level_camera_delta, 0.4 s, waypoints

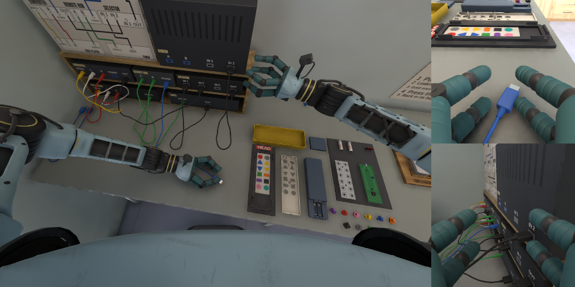R 106 334 424, -90 -5 44, 44 0 90, 49, tips 19 -33 131, 19 33 131, -19 33 131, -19 -33 131. L -3 587 207, 93 33 -15, -16 0 -99, 22, tips 19 19 131, 19 -19 131, -19 -20 131, -19 20 132. Base. Head 0 60. Camera 1415, 0 87 49, 100 0 0

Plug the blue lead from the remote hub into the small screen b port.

R500500500500500500501t500500500i500499500m500500500r500500500 L514500563500483500499t500500500i500500500m500500500r500500500 B500500500
